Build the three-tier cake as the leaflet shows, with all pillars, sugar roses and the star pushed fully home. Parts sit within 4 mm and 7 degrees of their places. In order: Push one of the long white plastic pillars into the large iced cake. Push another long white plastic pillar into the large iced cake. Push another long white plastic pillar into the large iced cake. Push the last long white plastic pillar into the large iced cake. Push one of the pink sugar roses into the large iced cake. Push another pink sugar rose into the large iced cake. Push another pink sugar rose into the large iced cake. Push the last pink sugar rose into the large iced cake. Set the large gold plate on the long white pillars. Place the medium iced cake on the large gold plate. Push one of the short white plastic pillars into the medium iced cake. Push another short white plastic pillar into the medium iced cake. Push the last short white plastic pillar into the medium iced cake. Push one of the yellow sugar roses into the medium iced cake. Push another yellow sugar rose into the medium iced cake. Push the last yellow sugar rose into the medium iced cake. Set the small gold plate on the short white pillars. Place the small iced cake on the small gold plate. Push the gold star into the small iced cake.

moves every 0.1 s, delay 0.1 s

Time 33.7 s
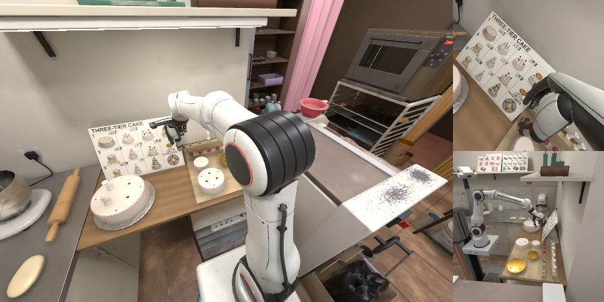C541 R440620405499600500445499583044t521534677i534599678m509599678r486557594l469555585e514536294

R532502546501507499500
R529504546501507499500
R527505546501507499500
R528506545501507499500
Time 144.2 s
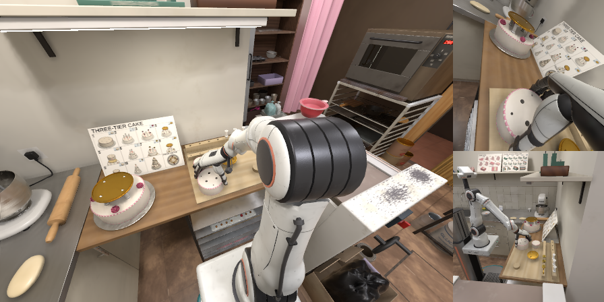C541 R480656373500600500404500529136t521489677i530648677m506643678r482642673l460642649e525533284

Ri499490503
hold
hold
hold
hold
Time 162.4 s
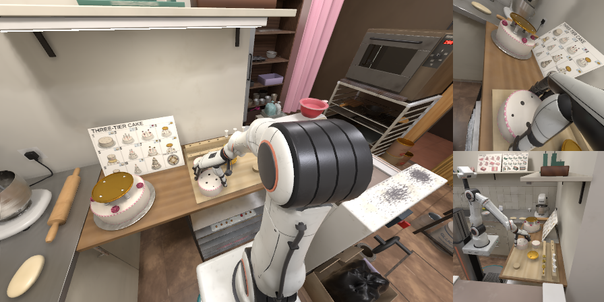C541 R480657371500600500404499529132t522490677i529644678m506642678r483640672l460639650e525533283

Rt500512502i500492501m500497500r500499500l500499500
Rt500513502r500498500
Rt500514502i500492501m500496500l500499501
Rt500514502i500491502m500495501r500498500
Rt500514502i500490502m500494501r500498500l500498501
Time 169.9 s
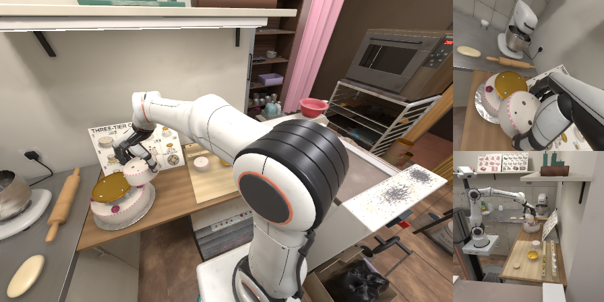C541 R408610353501600500404501527105t521504676i530630678m506630679r482626672l460628655e516534280

R461483490
R463486490
R466489490500499501500
R469495492
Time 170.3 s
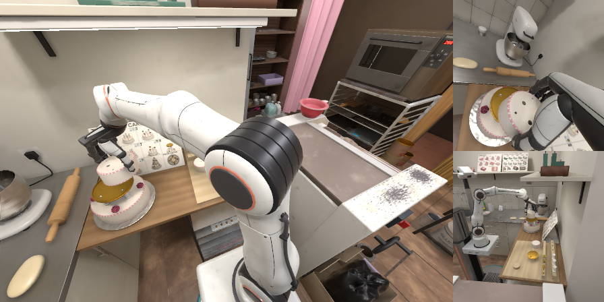C541 R391605349501600500404501527105t521504676i530630678m506630679r482626672l460628655e507536285

R472501494
R478508495
R484511497
R490513498
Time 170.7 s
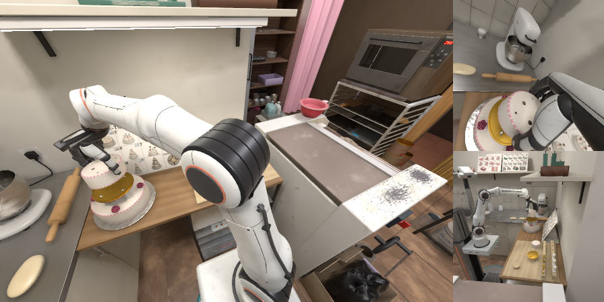C541 R380609347501600500404501527105t521504676i530630678m506630679r482626672l460628655e500538288

R495513498
R498512498
R500509499
R501506499
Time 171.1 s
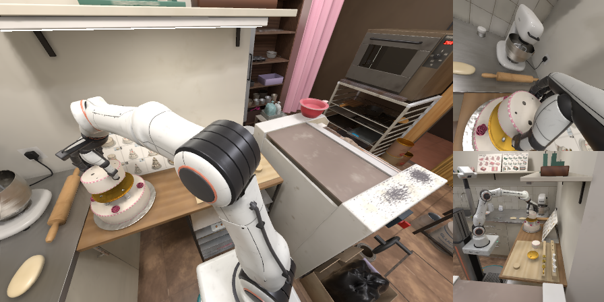C541 R378615346501600500404501527105t521504676i530630678m506630679r482626672l460628655e498539289

R502503499
R502499499
hold
hold
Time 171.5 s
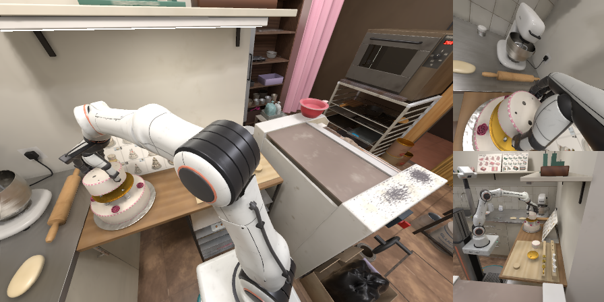C541 R378617346500600500404500527105t521504676i530630678m506630679r482626672l460628655e498539288

hold
hold
R502496500
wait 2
R502497499
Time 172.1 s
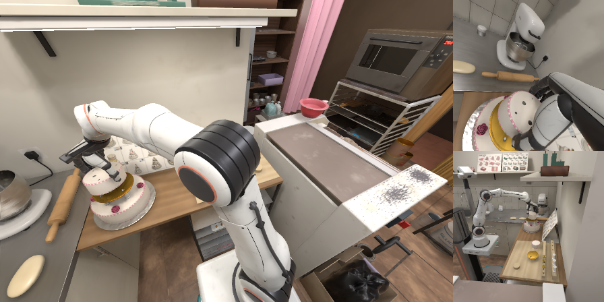C541 R378617346500600500404500527105t521504676i530630678m506630679r482626672l460628655e498539289

hold
hold
R501498499501500500500
R501500498502501500500
R501501497
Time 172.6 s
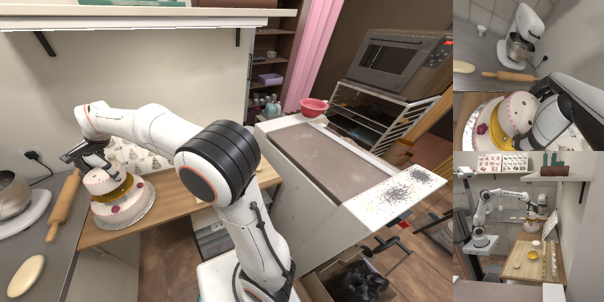C541 R378617346500600501404500527105t521504676i530630678m506630679r482626672l460628655e498539288

R501501497502500499500
R501500499502500499500
R501501499502501500500
R501501499502501500500
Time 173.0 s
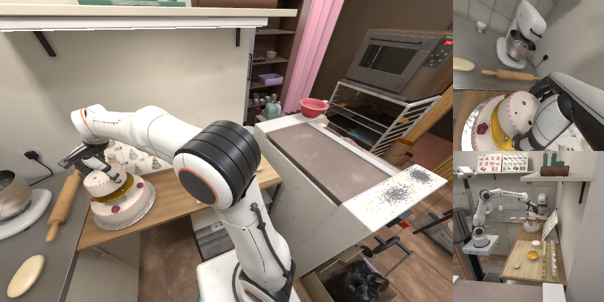C541 R377619346501600503404500528105t521504676i530630678m506630679r482626672l460628655e498539287

R501501499
R501501500501501499500
R501501500502501499500
R500500499
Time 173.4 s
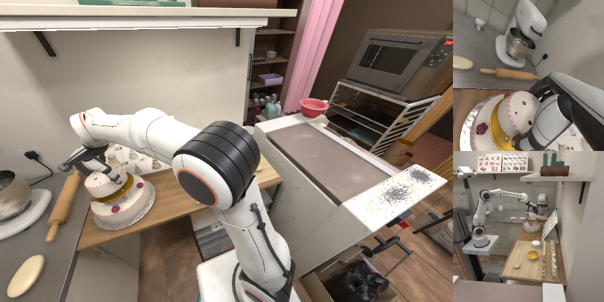C541 R377621346502600505404501529105t521504676i530630678m506630679r482626672l460628655e498539287

R500501498501500500500
R501501499
R501501499
R502500499
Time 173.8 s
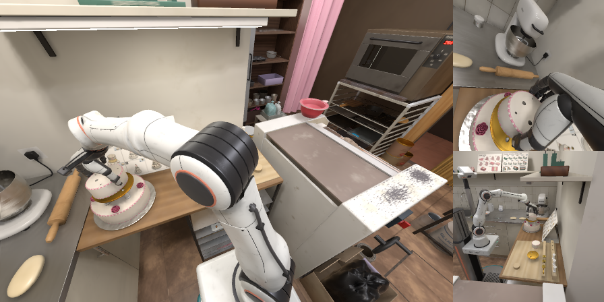C541 R377622346503600507404501529105t522504676i530630678m506630679r482626672l460628655e497539287

R502501499
R502501499
R502501499
R501497499500500500500
